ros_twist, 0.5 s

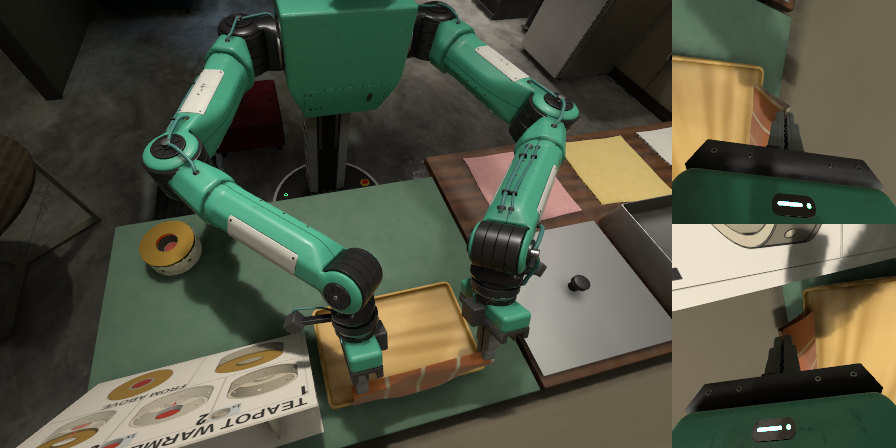R 850 -144 142, 57 1 -82, -82 0 -57, 2. L 849 87 146, 58 0 -82, 82 1 58, 2. Base. Camera 877 -215 711, -51 15 -85, 22 97 4

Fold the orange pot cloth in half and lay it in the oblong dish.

right_twist: {linear: {x: -0.021, y: -0.001, z: -0.017}, angular: {x: 0.00, y: 0.00, z: 0.00}}
right_gripper: {position: 0.000}
left_twist: {linear: {x: -0.020, y: 0.000, z: -0.018}, angular: {x: 0.01, y: 0.01, z: 0.00}}
left_gripper: {position: 0.000}
cmd_vel: {linear: {x: 0.000, y: 0.000}, angular: {z: 0.000}}
